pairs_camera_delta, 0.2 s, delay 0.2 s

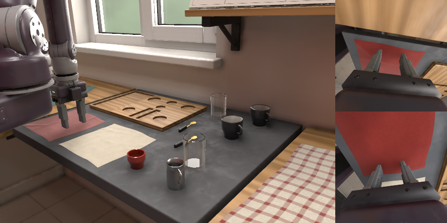R -298 30 927, 4 94 34, 68 -27 68, 50. L -405 -2 1024, 14 96 24, 68 -27 68, 50. Base. Camera 1161, -4 -94 -34

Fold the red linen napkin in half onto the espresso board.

R: position x=+0 y=+8 z=+3 rotation rx=+0.3 ry=+0.0 rz=-0.3 | L: position x=+0 y=+8 z=+3 rotation rx=+0.3 ry=-0.6 rz=+0.2 | base forward=+0 left=+0 turn_left=+0.0
